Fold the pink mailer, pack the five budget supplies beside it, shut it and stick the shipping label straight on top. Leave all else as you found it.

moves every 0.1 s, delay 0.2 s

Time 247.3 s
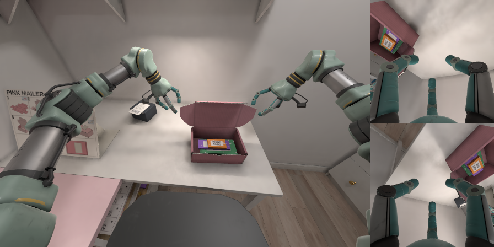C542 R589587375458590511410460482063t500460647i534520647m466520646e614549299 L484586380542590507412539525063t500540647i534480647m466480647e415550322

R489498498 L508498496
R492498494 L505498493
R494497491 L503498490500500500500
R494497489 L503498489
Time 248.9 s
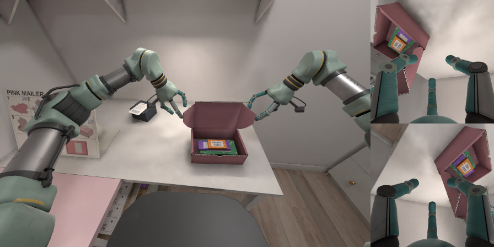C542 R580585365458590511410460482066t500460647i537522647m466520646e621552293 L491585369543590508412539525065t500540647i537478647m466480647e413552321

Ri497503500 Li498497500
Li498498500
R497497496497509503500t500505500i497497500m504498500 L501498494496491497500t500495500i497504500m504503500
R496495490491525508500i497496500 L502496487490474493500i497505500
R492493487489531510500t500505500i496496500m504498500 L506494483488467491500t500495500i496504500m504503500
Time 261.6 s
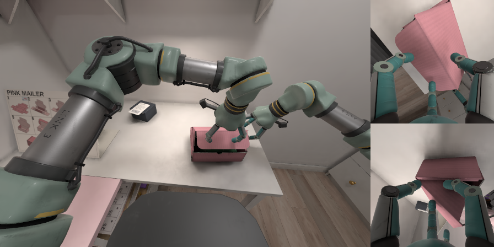C542 R564599353459587528438496422052t500466647i530517646m471517646e628566282 L532586332500597525499475597084t500550647i543475646m457475646e462522320

L499517501515500500500
L500517504512500500500
Rm502500500 L500516508
Rm501500500 L499516511
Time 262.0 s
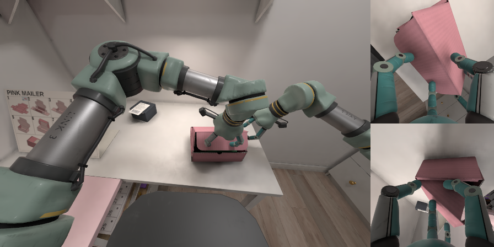C542 R564599353459587528438496422051t500466647i530517646m473517646e628566282 L532592333500592538499462592084t500550647i544475646m457475646e464523320

L499515513m500500501
R500497500m499500500 L498514514i500500501
R503489501 L499512509502500500500
R508480501 L499512503504500500500m501502500
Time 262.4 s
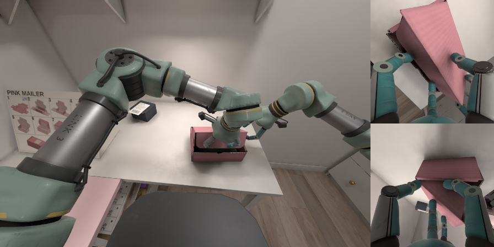C542 R564599353459587528438496422051t500466647i530517646m473517646e628566282 L532597336500592540499460592085t500550647i543474646m456474646e464526321

R518471501m499501500 L499510497504500500500
R527468499m498500500 L499509495
R534468497 L499507495498500500500t500496500i497503499m503503500
R536470496 L499505495495500500500t500492500i492505499m507505499
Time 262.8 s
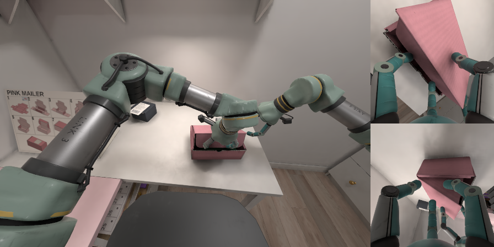C542 R568593353459587528438496422051t500466647i530517646m472517646e629563282 L532600338500590543499457590086t500552646i544474647m456474647e465529321

R526478496 L499503496
Lt500492499i493505499m507505499
Lt500491499i495504499m506504499
hold
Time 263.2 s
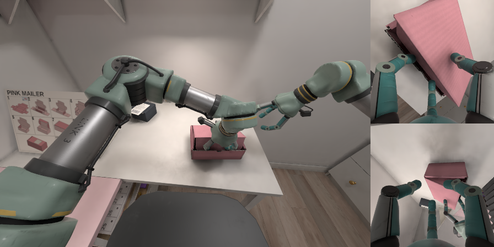C542 R579584353459587528438496422052t500466647i530517646m470517646e632558278 L532602337500592540499460592076t500550647i538477646m462477646e465530322

R499498499 Lt500494500i499502500m501502500
Lt500495500i501501501m499501501
Lt500496500i502500501m497500501
Lt500497500i503500501
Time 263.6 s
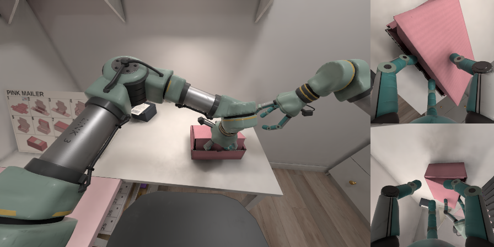C542 R579584352459587528438496421052t500466647i530517646m470517646e632557277 L532602337500592540499460592071t500548647i535478646m465478646e465530322

Lm497500500
Lt500498500i503500500
hold
Lm498500500
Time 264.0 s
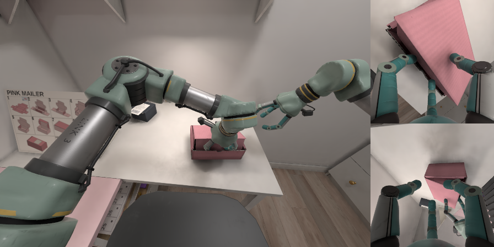C542 R579584353459587528438496422052t500466647i530517646m470517646e632557277 L532602336500592540499460592074t500548647i537477647m462477646e465530322

hold
L499498499496500500500i501500500
L499497498488500500500
L499496497481500500500
L499498495477500500500t500501500i503499500m497499500
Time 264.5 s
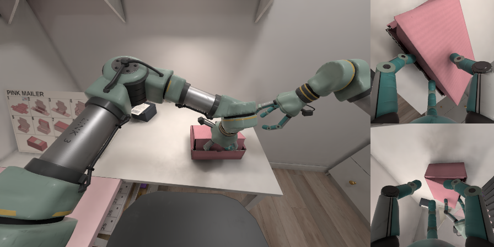C542 R579584353459587528438496422052t500466647i530517646m470517646e632557277 L532602336500593538499462593077t500548647i539476647m461476646e464531322

L499501495478501499500t500502500i504498500m496498500
L499504495480501499500
L499506495484500499500
L499508495487500500500t500499500
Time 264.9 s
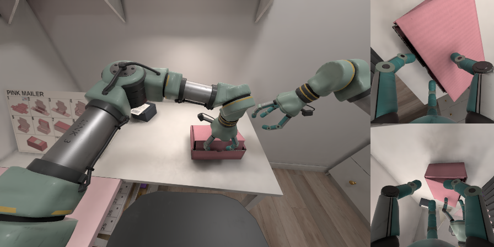C542 R579584353459587528438496422052t500466647i530517646m470517646e632557277 L532602335500598517499483598081t500551647i541476647m459476646e463533323

L499509495491500500500
L499510495t500497500
L499509495
L499508496t500496500
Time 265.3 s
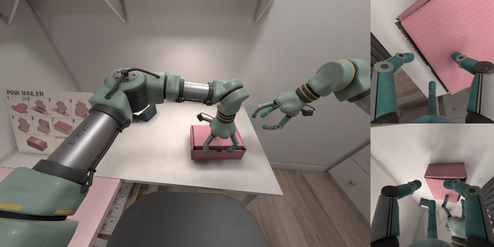C542 R579584352459587528438496421052t500466647i530517646m470517646e632557277 L532605333500600501499499600085t500553647i543475647m457475646e462538324

L499506496t500496500
L499504495t500496500
L499504494
L498503494t500495500
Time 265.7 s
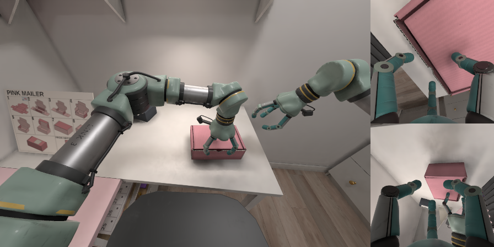C542 R579584352459587528438496421052t500466647i530517646m470517646e632557277 L533606333501600501499499600085t500552646i543475647m457475646e462539324

Lt500493500
hold
Lt500492500
Lt500492500
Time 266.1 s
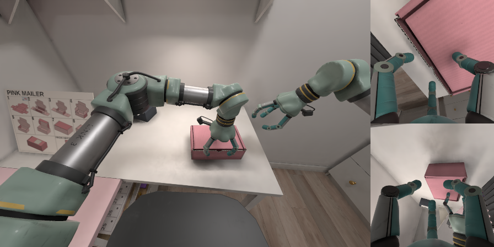C542 R579584353459587528438496421052t500466647i530517646m470517646e632557277 L533607332501600502499498600086t500553646i543475647m457475646e462539324

Rt500503500i498499500m502499500 L499502497t500492500
Rt500505500i496497500m504498500 L499494497
Rt500505500 L498484497t500493500
Rt500505500i496497500m504498500 L488469499499499500500
Rt500501500i499499500m501500500 L473458501499497500500t500503500
Rt500506498i493496498m506497498 L453461500499495500500t500505500
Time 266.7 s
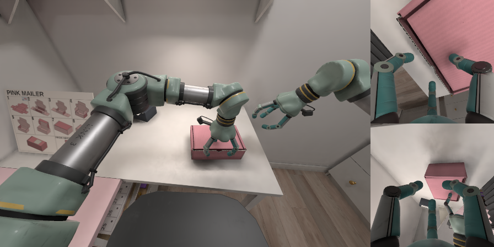C542 R579584352459587528438496421045t500470647i527515646m473515646e632557277 L532605331500600500499500600081t500545646i543475647m457475646e462538324

Rt500501500i499500500m501500500 L436473500499494500500t500505500
Rt500504499i495498499m504497499 L425484499499493501500
Rt500498501i501501501m499501501 L421489500500492501500
Rm500500501 L421489500500492501500
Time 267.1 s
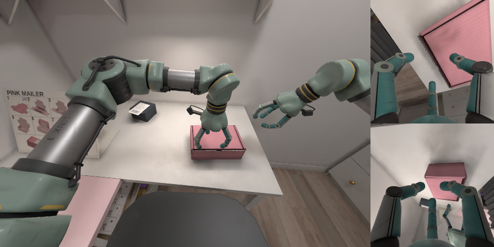C542 R579584352459587528438496421035t500475646i522513646m477513645e632557277 L520593332501600500495500600083t500549646i543475647m457475646e449530324

L421490500500492501500
L421490500499492501500
L420490501499492501500
L420489501499492500500
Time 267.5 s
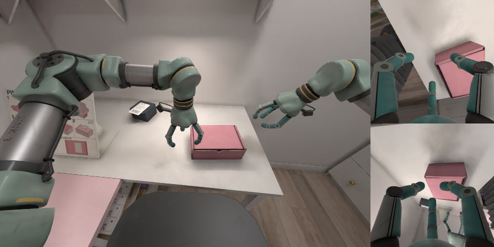C542 R579584352459587528438496421037t500474647i523513646m477514646e632557277 L494590332500600500486500599083t500549646i543475647m457475646e425528321

L422488501499492500500
L427488500499493500500
L435490499499493501500
L450492498500495501500
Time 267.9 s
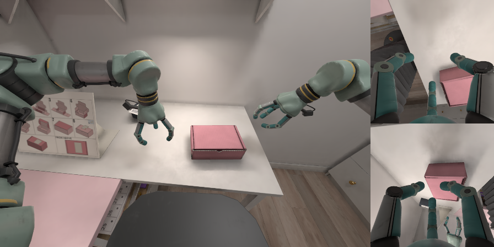C542 R579584352459587528438496421037t500473647i523514646m477514647e633557277 L468587333500600499477501597083t500549646i543475647m457475646e401527311

L465495499500496501500
L480497499
hold
hold
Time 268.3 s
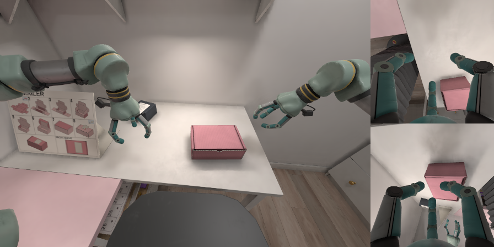C542 R580584353459587528438496421037t500473647i523514646m477514647e633557277 L450584333500600499470501595083t500549646i543475647m457475646e387527301

hold
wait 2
R497498500501499501500
R494497501502497501500
R490497503503496502500
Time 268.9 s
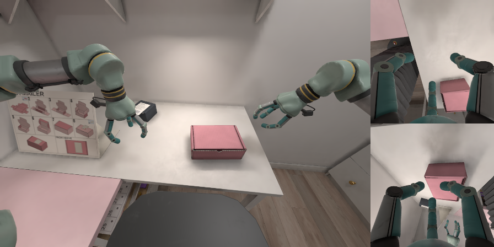C542 R579584353459587528438496421037t500473647i523514646m477514647e633557277 L447584332500600498469501595083t500549646i543475647m457475646e385527300

R487496505504494503500
R483495507506493505500e496500507
R478493508508491506500e495501508
R475492509509490507500e495501508
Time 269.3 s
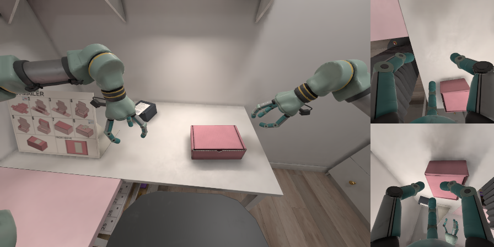C542 R576583354455585529442497418037t500473647i523514646m477514647e632558279 L447584333500600498469501595083t500549646i543475647m457475646e386527300

R471490510511489508500e495502508
R468488512512489509500e494504509
R465485513514488511500e493502511
R462482514515488512500e492502512
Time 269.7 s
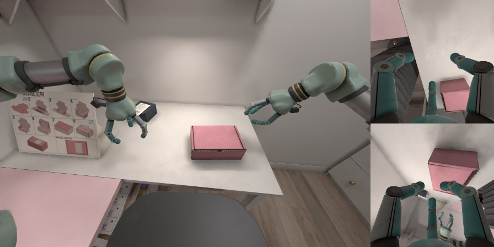C542 R569581357447579531451501413037t500473647i523514646m477514647e631558280 L447584333500600499469501595083t500549646i543475647m457475646e386527300

R461480514516488514500e491503513
R459476515517489515500e490504514
R459473515518490516500e490506513
R459470516519492517500e489506514
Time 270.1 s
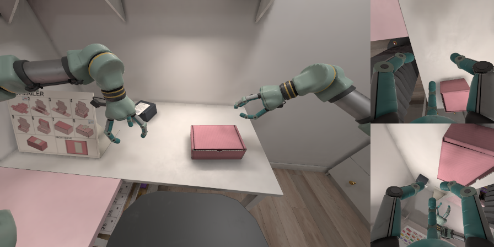C542 R556576362433565534463510408037t500473647i523514646m477514647e629559283 L447584332500600498469501595083t500549646i543475647m457475646e386527300

R460466518520495518500e488506515
R463465519520497520500e487506516
R466463521520500520500e487507515
R470461523519502521500e485506517 L500498499
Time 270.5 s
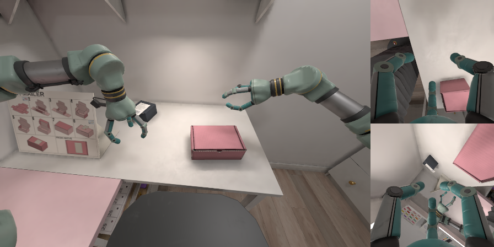C542 R542566368418543538469523408037t500473647i523514646m477514647e626560288 L447584332500600499469501595083t500549646i543475647m457475646e386527300

R474461525519506520500e485507516
R480463528518509520500e485508515
R486465530516513519500e484507516
R493470533514516518500e483508516
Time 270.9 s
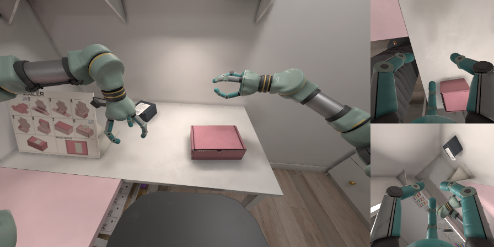C542 R531553376412514545462535415037t500473647i523514646m477514647e621562292 L447584332500600498469501595083t500549646i543475647m457475646e386527300

R498475535511519516500e483506516
R503480537509522514500
R507486537506524512500e481507516
R510491536504526510500e480508516
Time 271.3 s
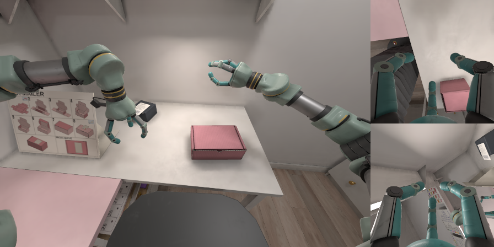C542 R528542387420488559441538429037t500473647i523514646m477514647e617563297 L447584332500600498469501595083t500549646i543475647m457475646e386527299

R512496534502527508500
R513501530500527505500e479505516
R513504526497527503500e479505515
R514508522495527501500
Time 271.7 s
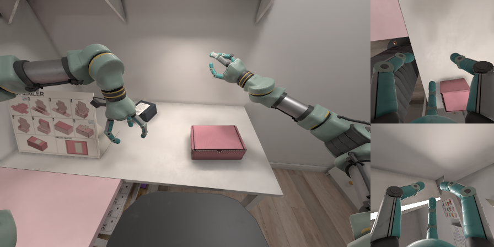C542 R531538401442475578420533451037t500473647i523514646m477514647e611565302 L447584332500600499469501595083t500549646i543475647m457475646e386527299

R514513519492526498500
R513519515490526496500e479500514
R514524512488525493500e479502513
R514530508486524490500
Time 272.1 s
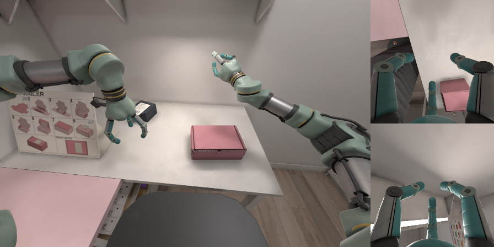C542 R537541410469478592408530476037t500473647i523514646m477514647e605565306 L447584332500600498469501595083t500549646i543475647m457475646e386527299

R514534505484522488500
R514536501483521486500
R513537496482519484500
R512536493481517483500
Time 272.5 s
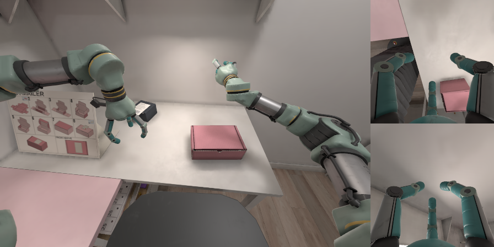C542 R542551414494495600407538496037t500473647i523514646m477514647e599566310 L447584332500600498469501595083t500549646i543475647m457475646e386527299

R511534489481515482500
R509532487481513482500
R508529485481511481500
R507526485481510482500
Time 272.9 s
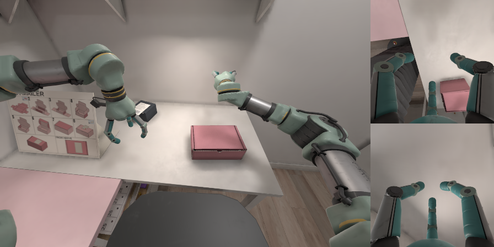C542 R547564412515515598416555505037t500473647i523514646m477514647e594566313 L447584332500600498469501595083t500549646i543475647m457475646e386527299

R506522484482508482500
R505519484483506483500
R504516484485505483500
R504513485486504485500
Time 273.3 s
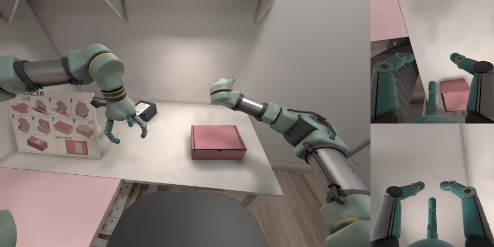C542 R550574407531530590431572500037t500473647i523514646m477514647e589566315 L447584332500600498469501595083t500549646i543475647m457475646e386527299

R503511486487503486500
R502509487488502488500
R502506489490502489500
R501504491492501491500
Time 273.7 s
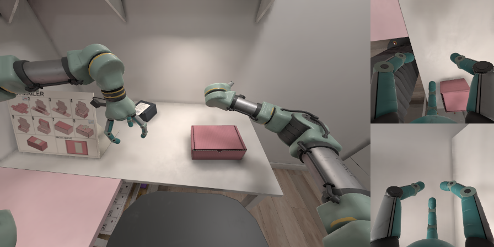C542 R551580402541538583445583490037t500473647i523514646m477514647e586566316 L447584332500600498469501595083t500549646i543475647m457475646e386527299

R501503492494501492500
R501502494495500494500
R501501495497500496500
R501499497498500498500
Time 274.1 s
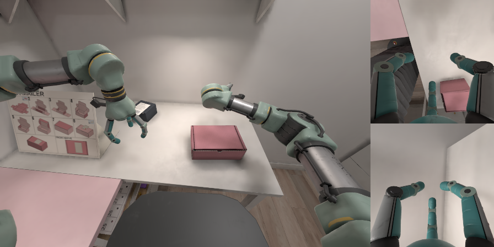C542 R552582399548541578456588481037t500473647i523514646m477514647e583566317 L447584332500600498469501595083t500549646i543475647m457475646e386527299

hold
hold
hold
hold
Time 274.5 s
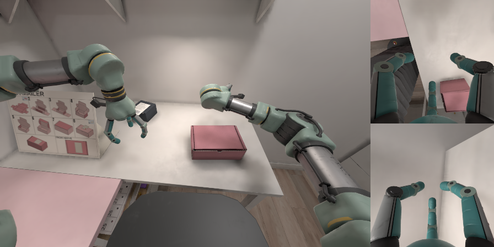C542 R552583399549541577458588479037t500473647i523514646m477514647e583566317 L447584332500600498469501595083t500549646i543475647m457475646e386527299

hold
hold
R502499498
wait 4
B500500504
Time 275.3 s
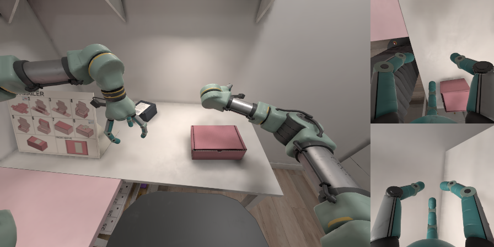C542 R552583398549541577458588479037t500473647i523514646m477514647e583566317 L447584332500600498469501595083t500549646i543475647m457475646e386527299

B500500513
B500500525
B500500538
B500500551
B500499561
